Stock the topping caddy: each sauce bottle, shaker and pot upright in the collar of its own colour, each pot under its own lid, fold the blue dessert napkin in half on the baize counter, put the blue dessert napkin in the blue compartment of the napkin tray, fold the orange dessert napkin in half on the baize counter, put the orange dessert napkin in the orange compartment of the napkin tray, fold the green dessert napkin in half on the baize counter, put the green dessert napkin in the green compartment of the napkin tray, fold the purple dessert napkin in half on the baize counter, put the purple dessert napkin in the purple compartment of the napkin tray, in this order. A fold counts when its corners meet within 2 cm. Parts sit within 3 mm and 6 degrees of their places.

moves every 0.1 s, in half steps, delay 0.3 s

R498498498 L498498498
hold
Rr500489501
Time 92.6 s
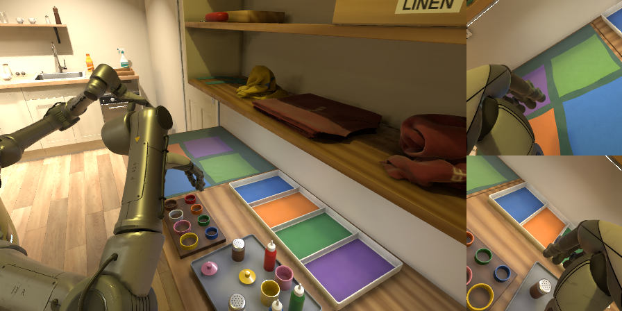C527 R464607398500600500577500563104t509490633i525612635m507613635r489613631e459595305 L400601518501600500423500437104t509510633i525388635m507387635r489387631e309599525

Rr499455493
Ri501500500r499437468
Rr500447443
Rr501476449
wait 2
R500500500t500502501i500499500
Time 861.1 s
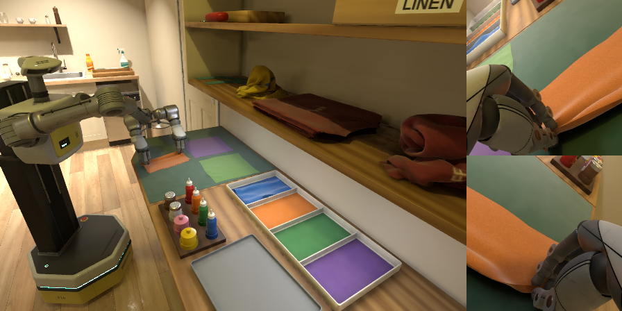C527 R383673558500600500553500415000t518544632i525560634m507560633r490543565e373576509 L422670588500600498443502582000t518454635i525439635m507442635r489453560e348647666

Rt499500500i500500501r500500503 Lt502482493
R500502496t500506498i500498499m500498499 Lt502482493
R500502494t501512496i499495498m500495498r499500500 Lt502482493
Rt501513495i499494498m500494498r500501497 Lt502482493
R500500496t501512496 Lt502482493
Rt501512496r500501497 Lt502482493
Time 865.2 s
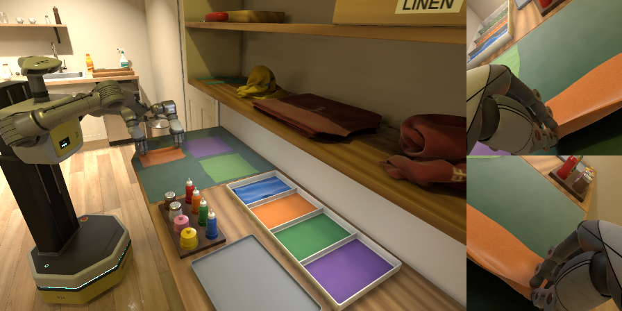C527 R375665570503600495555494417000t518544633i526558635m506557634r489547560e368573523 L417665597503600495443505582000t518454635i525439635m507442635r489453560e341645675

R509448485488500493500t501513495 L511448483488498493500t502482493
R517442483485500491500t501513495e479458511 L519444477485498489500t502482493
R527440480483500489500t501513495e467444518 L528444474483498487500t502482493
R535444478481500487500t501513495e467450518 L534448472483498487500t502482493
R539448476481498487500t501513495 L538450470483498487500t502482493
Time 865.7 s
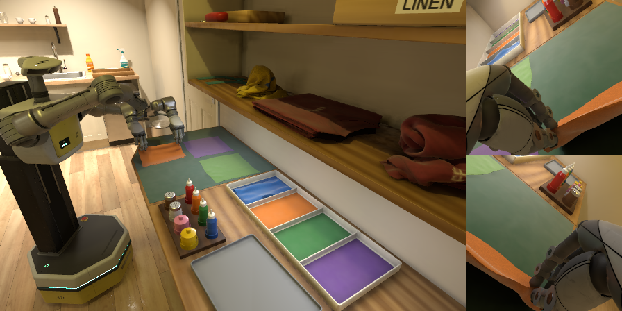C527 R378654567508599486555484418000t518544633i526558635m506557634r489547560e365565523 L421655594509599486443516580000t518454635i525439635m507442635r489453560e343643674

R541450475481498487500t501513495e479472511 L542452469481498487500t502482493
R542454473481498487500t501513495e475472516 L544456471481498485500t502482493
R546462473483498487500t501513495 L548462473483498487500t502482493
R552474475485500489500t501513495 L552472473485498489500t502482493
R558486474487500491500t501513495 L558484472489500491500t502482493
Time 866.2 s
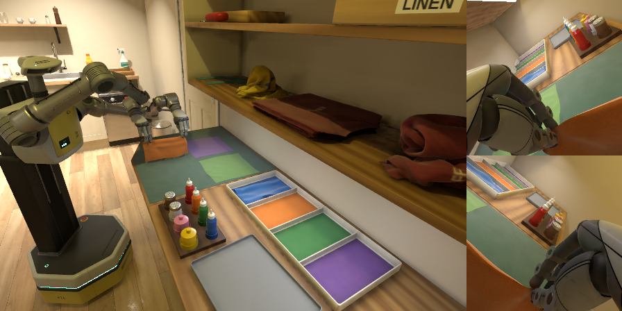C527 R390641561519594470553465423000t518544633i526558635m506557634r489547560e357554527 L432642586520594471444535575000t518454635i525439635m507443635r489453560e349645667

R562496474490500493500t501513495 L562492474491500491500t502482493
R565500476492500493500t501513495e505514510 L565496476491498491500t502482493
R565500478492498493500t501513495e503516514 L565498476490498493500t502482493
R563498480492498493500t501513495 L565498476492498493500t502482493
R563498478492498493500t501513495 L565498476492498493500t502482493
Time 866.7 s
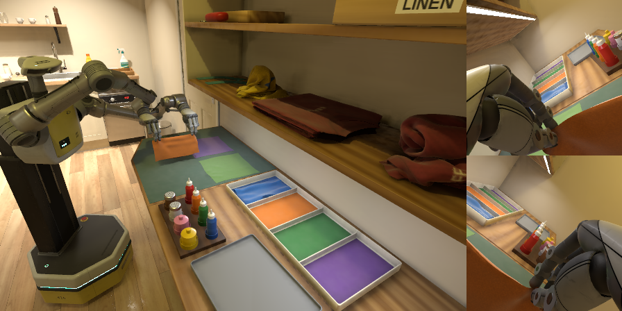C527 R406637554525588460550453427000t518544633i526558635m506557634r489547560e358555527 L449638579527588462447547571000t518454635i525439635m507443635r489453560e357645657

R564500474492500493500t501513495 L566498474491498491500t502482493
R566500474492500493500t501513495e522538497 L567500476491498491500t502482493
R567498476491498491500t501513495e522540499 L567498476492498493500t502482493
R567498476491498491500t501513495 L567496478492498493500t502482493
R559498478492498493500t501513495 L557494478494498492500t502482493
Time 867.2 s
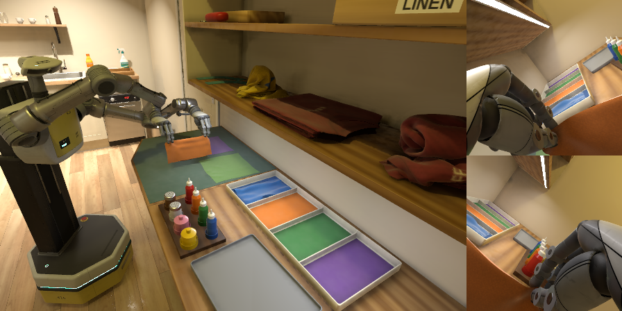C527 R424637548530583453547445432000t518544633i526558635m506557634r489547560e360561528 L467638573532583454450556566000t518454635i525439635m507443635r489453560e365643645

R549498481494500494500t501513495 L547496481494498492500t502482493
R533498488496498494500t501513495 L535496486t502482493
R521500491t501513495 L523496490498498496500t502482493
R510500495498498498500t501513495 L510498493t502482493
Rt501513495 Lt502482493
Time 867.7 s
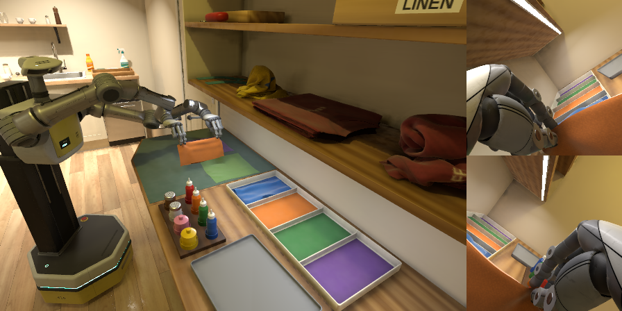C527 R439637543534578448544438436000t518544633i526558635m506556634r489547560e364568528 L482638568536578449452562562000t518454635i525439635m507443635r489453560e372638633

Rt501513495 Lt502482493
Rt501513495 Lt502482493
Rt501513495 Lt502482493
Rt501513495 Lt502482493
Rt501513495 Lt502482493
Rt501513495 Lt502482493
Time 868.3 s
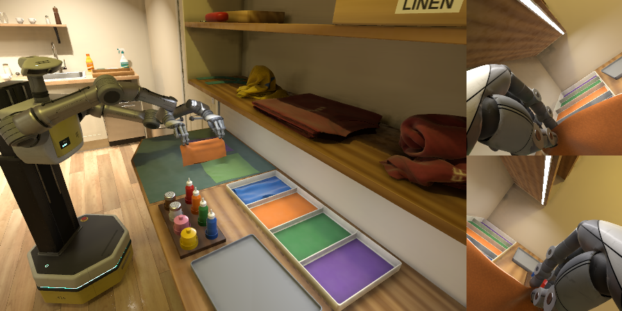C527 R440637543535577447544437437000t518544633i526558635m506556634r489547560e364569529 L484638568537578449453563562000t518454635i525439635m507443635r489453560e373637631

Rt501513495 Lt502482493 B502498500
Rt501513495 Lt502482493 B506493500
Rt501513495 Lt502482493 B512488500
Rt501513495 Lt502482493 B517483500
Rt501513495 Lt502482493 B522478500
Rt501513495 L498498498t502482493 B526472500
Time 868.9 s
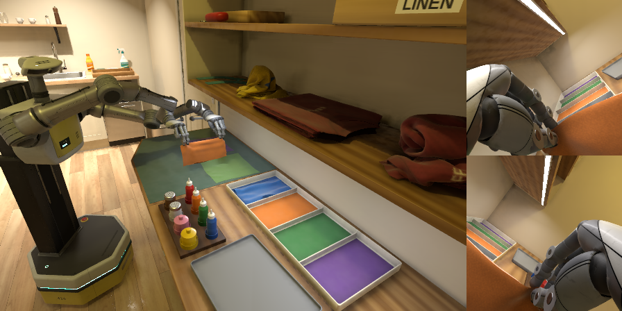C527 R442637541535577447544437437000t518544633i526558635m506556634r489547560e366569526 L486637565538578449453563561000t518454635i525439635m507443635r489453560e376637628

Rt501513495 Lt502482493 B530468500
Rt501513495 Lt502482493 B534464500
R498498496t501513495 Lt502482493 B539460500
Rt501513495 Lt502482493 B542457501
Rt501513495 Lt502482493 B545454501
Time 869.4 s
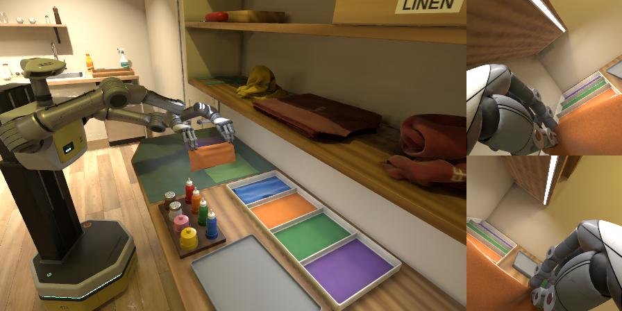C527 R457637525535577447544437437000t518544633i526558635m506556634r489547560e380569511 L500637550538578449453563562000t518454635i525439635m507443635r489453560e390637613

Rt501513495 Lt502482493 B547451500
Rt501513495 Lt502482493 B549448500
Rt501513495 Lt502482493 B551447500
Rt501513495 Lt502482493 B552446500
Rt501513495 Lt502482493 B552446500
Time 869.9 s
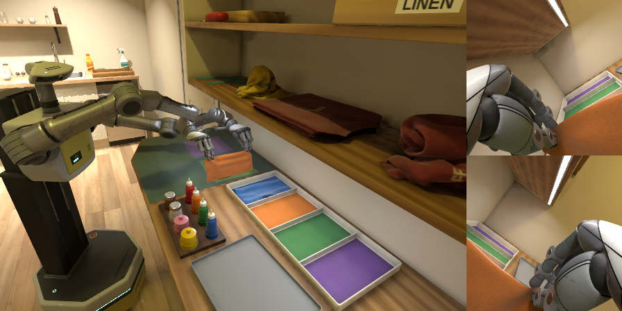C527 R480637501535577447545437437000t518544633i526558635m506556634r489547560e404569486 L523637525538578449453563562000t518454635i525439635m507443635r489453560e413637589

Rt501513495 Lt502482493 B552446500
Rt501513495 Lt502482493 B552447500
Rt501513495 Lt502482493 B551447500
Rt501513495 Lt502482493 B549449501
Rt501513495 Lt502482493 B547451501
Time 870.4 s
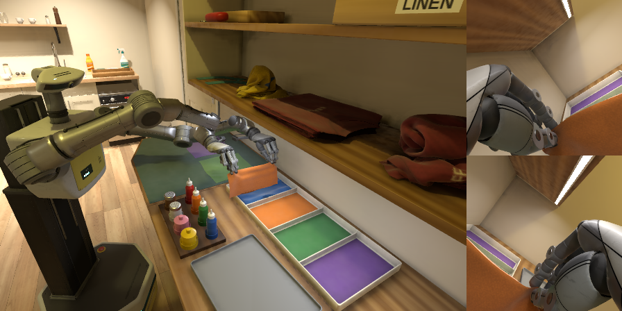C527 R507637472535577448545437437000t518544633i526558635m506556634r489547560e430569457 L550637497538578450453563562000t518454635i525439635m507443635r489453560e439637560

Rt501513495 Lt502482493 B544454500
Rt501513495 Lt502482493 B541457500
Rt501513495 Lt502482493 B538461500
Rt501513495 Lt502482493 B534465500
Rt501513495 Lt502482493 B529469500
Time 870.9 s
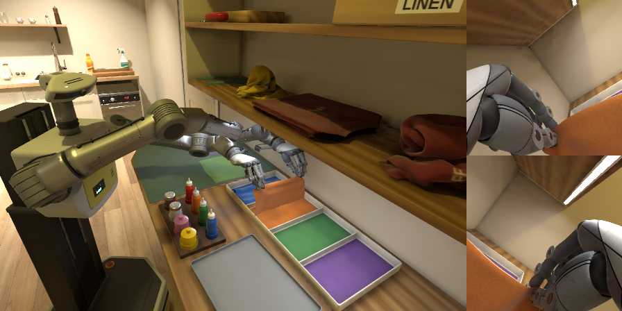C527 R531637447535578448545437437000t518544633i526558635m506556634r489547560e454569432 L574638471538578450452563562000t518454635i525439635m507443635r489453560e463637535

Rt501513495 Lt502482493 B525474500
Rt501513495 Lt502482493 B521479500
Rt501513495 Lt502482493 B516484500
Rt501513495 Lt502482493 B511488500
Rt501513495 Lt502482493
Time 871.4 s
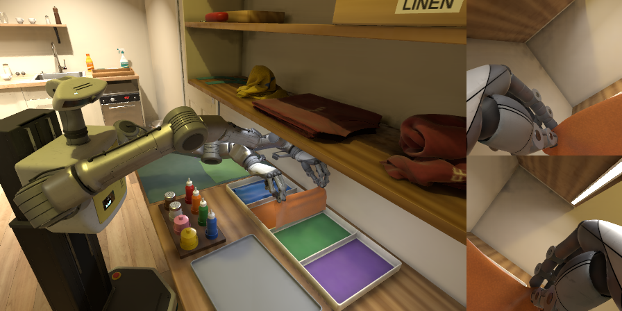C527 R545637431535578448545437437000t518544633i526558635m506556634r489547560e468568417 L588637456538578450452563562000t518454635i525439635m507443635r489453560e477637519

Rt501513495 Lt502482493
Rt501513495 Lt502482493
Rt501513495 Lt502482493
Rt501513495 Lt502482493
Rt501513495 Lt502482493
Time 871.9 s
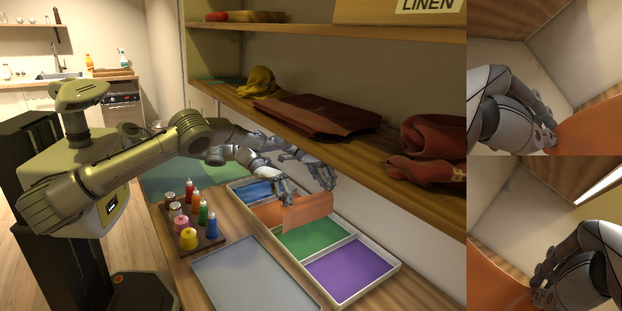C527 R547637428535577447545437437000t518544633i526558635m506556634r489547560e471568414 L591637453538578450453563561000t518454635i525439635m507443635r489453560e480637516

Rt501513495 Lt502482493
Rt501513495 Lt502482493
Rt501513495 Lt502482493
Rt501513495 Lt502482493
Rt501513495 Lt502482493
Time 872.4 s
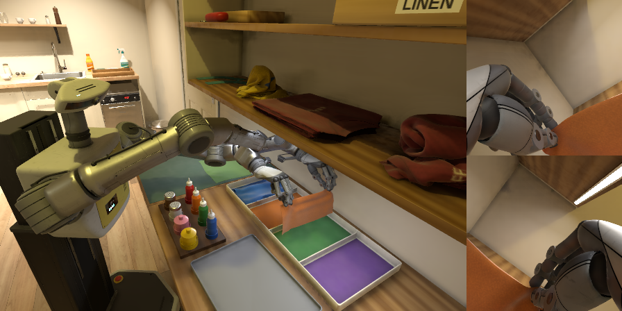C527 R548637428535577448545437437000t518544633i526558635m506556634r489547560e471569414 L591637453538578450452563561000t518454635i525439635m507443635r489453560e480637516

Rt501513495 Lt502482493
Rt501513495 Lt502482493
Rt501513495 Lt502482493
Rt501513495 Lt502482493
Rt501513495 Lt502482493
